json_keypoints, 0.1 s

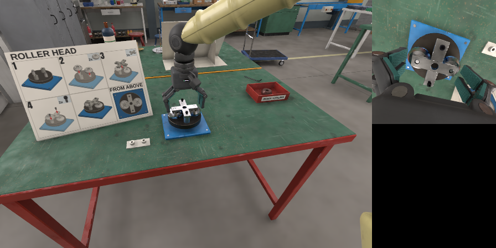R 666 -83 903, 0 0 -100, -7 100 0, 112. Camera 135 -13 1263, 76 -11 -64, -14 -99 0
{"arm": {"points": [666.7, -82.6, 1023.4, 671.0, -148.5, 903.5, 661.8, -17.0, 903.4]}}

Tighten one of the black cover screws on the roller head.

{"arm": {"points": [666.6, -82.7, 1047.0, 672.6, -135.3, 927.0, 660.2, -30.3, 927.0]}}
